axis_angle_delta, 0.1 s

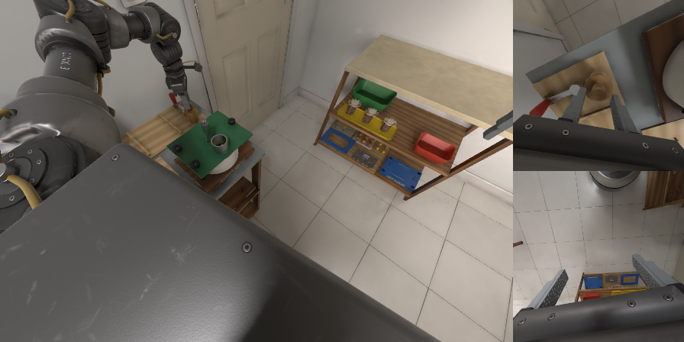R 577 -291 356, 0 0 -100, 0 100 0, 110. L 504 633 110, 0 0 -100, -73 -69 1, 42. Base. Head 32 59. Camera 107 36 635, 43 27 -86, 53 -85 0

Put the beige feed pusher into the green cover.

right position: 0.0 0.0 0.0
left position: 0.0 -0.1 -1.5; rotation: 0.06 -0.88 -0.47 0.1
base: 0.0 0.0 0.0
head: -0.1 0.0
